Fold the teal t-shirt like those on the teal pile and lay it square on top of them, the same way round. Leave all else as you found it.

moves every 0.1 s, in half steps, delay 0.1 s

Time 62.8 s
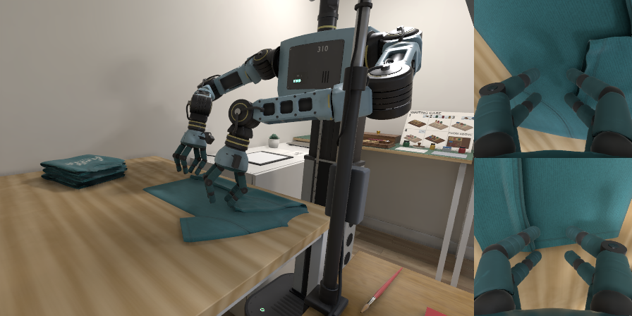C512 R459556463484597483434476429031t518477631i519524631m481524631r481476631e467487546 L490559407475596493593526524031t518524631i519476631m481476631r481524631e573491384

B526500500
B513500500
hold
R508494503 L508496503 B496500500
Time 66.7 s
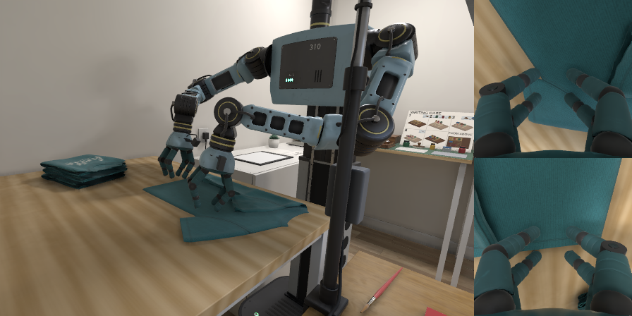C512 R450557454487598486433481428031t518477631i519524631m481524631r481476631e461488536 L483558398478597494594523525031t518524631i519476631m481476631r481524631e571511395

R485502481506500495500 L495488472503500492500
R484500480506500495500 L495490472502500490500
R484500480506500495500 L495492472502500490500
R484502480506500495500 L497494473502500490500
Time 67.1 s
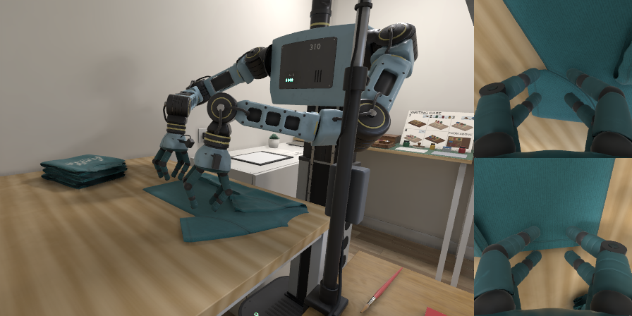C512 R448557451491599489433486427031t518477631i519524631m481524631r481476631e460490531 L482556394483598496595518525031t518524631i519476631m481476631r481524631e567508394

R484502480506500495500 L495496472502500493500
R484502480507500496500 L495498472503500492500
R484502480507500496500 L495500472502500490500
R485502478 L494502473502500490500
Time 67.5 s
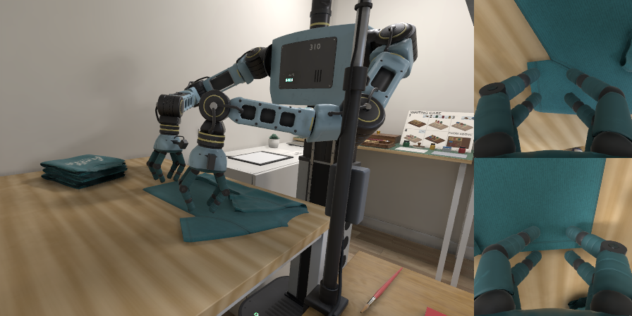C512 R445558448494600492432490427031t518477631i519524631m481524631r481476631e460491527 L481556390487599497596513525031t518524631i519476631m481476631r481524631e565506393

R484502480504500496500 L495504472502500490500
R485502481506500495500 L495504472502500490500
R485502481506500495500 L495506472503500492500
R485500478506500495500 L497508473502500490500
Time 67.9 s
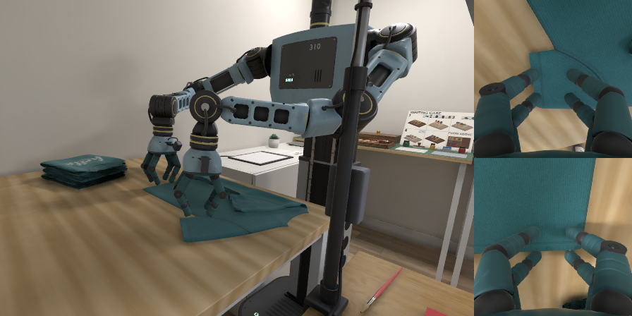C512 R442559445496600496432494427031t518477631i519524631m481524631r481476631e460492522 L480557385493600498596507525031t518524631i519476631m481476631r481524631e560502394

R485502478506500495500 L494510473500500492500
R485500481 L495512474500500492500
R489500485504500499500
L502504490
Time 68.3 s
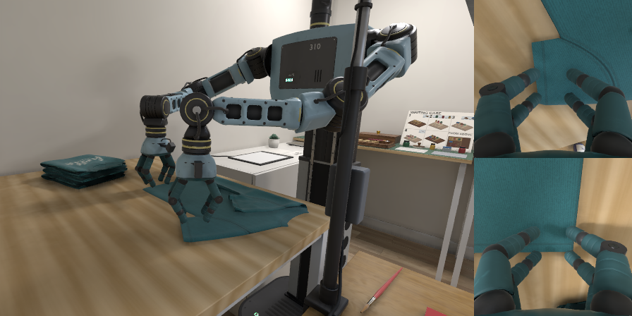C512 R439559442500600499432499427031t518477631i519524631m481524631r481476631e460493516 L478559381498600499597502525031t518524631i519476631m481476631r481524631e555497395

hold
R503498500500500500500 L504498499500500500500
hold
hold
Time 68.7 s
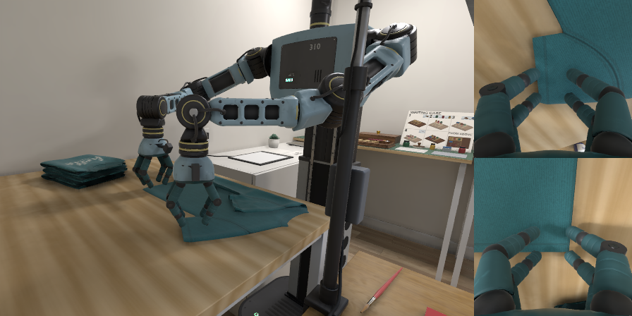C512 R439559441500600500432500427031t518477631i519524631m481524631r481476631e460493514 L478559380500600500597500525031t518524631i519476631m481476631r481524631e553496396

hold
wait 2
L506498500
hold
hold
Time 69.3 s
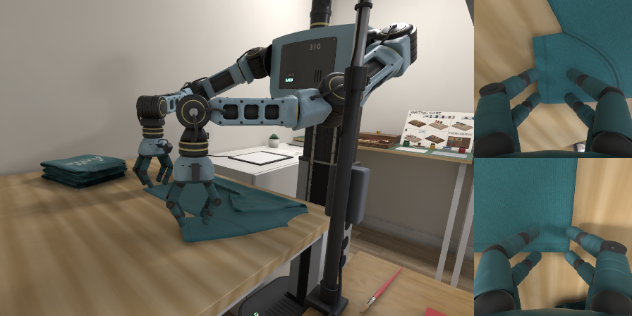C512 R439559441500600500432500427031t518477631i519524631m481524631r481476631e460493514 L478559380500600500597500525031t518524631i519476631m481476631r481524631e553496396

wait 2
R503506503 L506506500
R500512506 L507512502
R500518506 L507518502
R501520504 L506520500
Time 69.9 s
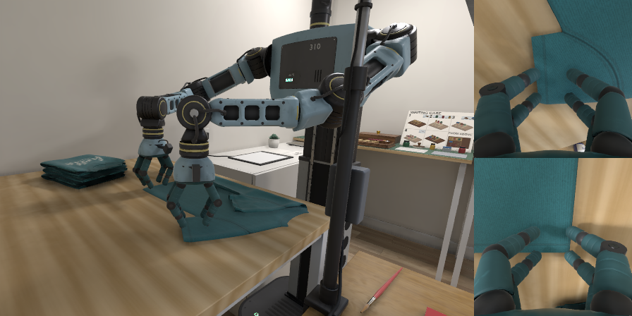C512 R438561441500600500432500427031t518477631i519524631m481524631r481476631e460493514 L479560380500600500597500525031t518524631i519476631m481476631r481524631e554497396

R503520503 L504520502
R504518502 L503518500
R503514500 L503514500
R503510500 L504510502
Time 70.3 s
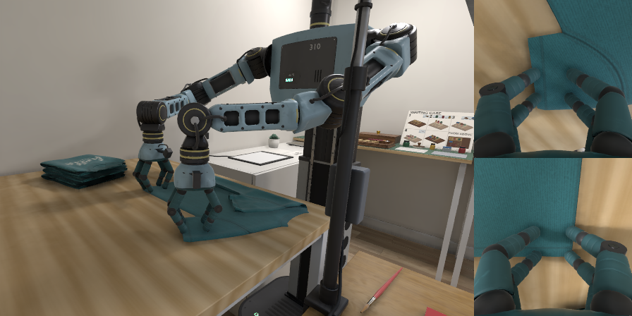C512 R438564442500600500432500427031t518477631i519524631m481524631r481476631e460494514 L479563380500600500597500525031t518524631i519476631m481476631r481524631e553496397

Rt500499500
R503506500 L503508500
R501504499r500499501 L503506500
Rt500498500
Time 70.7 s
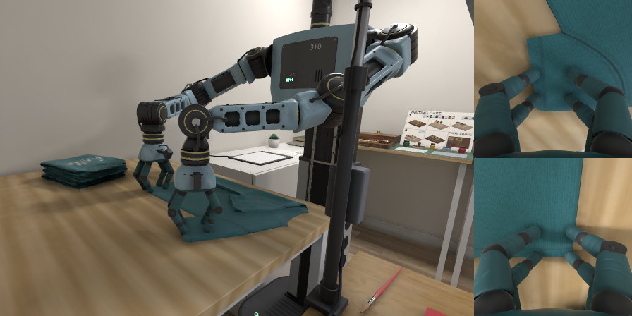C512 R438564442500600500432500427031t518477631i519524631m481524631r481477631e461494513 L479564380500600500597501525031t518524631i519476631m481476631r481523631e553496397

Lr500501501
Rt500498501r500499501 Lm500499501
Rm500500501
Rr500499501 Lr500502501
hold
Rm500501500
Rt500504500i500495500m500494500r500505500 Lt500496500i500504500m500505500r500495500
R504504502t500505500 L506504500
R506504503t500505500r500505500 L507504502t500495500i500504500m500505500r500495500
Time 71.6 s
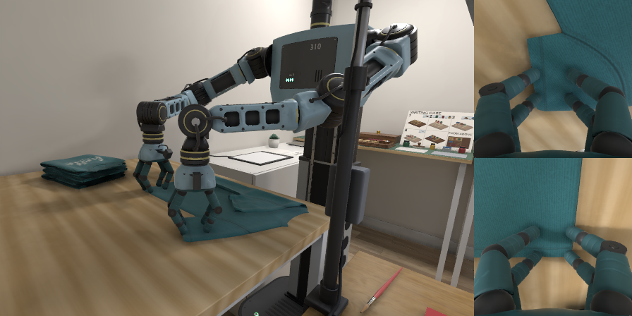C512 R438563442500600500432500427028t518477631i519522631m481522631r481477631e461494513 L479563380500600499597501525029t518522631i519477631m481478631r481522631e553496397

R505504506t500505500i500495500m500494500r500505500 L508506500t500495500i500504500m500505500r500495500
R505504506t500505500m500494500r500505500 L508506500t500495500i500504500m500505500r500495500
R505504506t500505500i500496500m500494500r500505500 L510504502t500495500i500504500m500505500r500495500
R504504504t500505500i500495500m500494500r500505500 L510504502t500495500i500504500m500505500r500495500
